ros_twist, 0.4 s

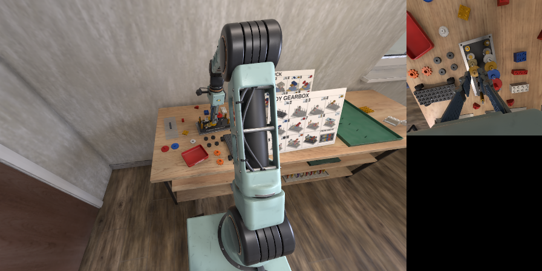R 579 -16 90, 0 1 -100, 99 12 0, 22. Base. Head -8 48. Camera -2 124 605, 66 -9 -74, -14 -99 0

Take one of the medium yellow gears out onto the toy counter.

twist: {linear: {x: 0.000, y: -0.001, z: -0.018}, angular: {x: 0.00, y: 0.00, z: 0.00}}
gripper: {position: 0.022}
cmd_vel: {linear: {x: 0.000, y: 0.000}, angular: {z: 0.000}}
head: {pan: 0.00, tilt: 0.00}
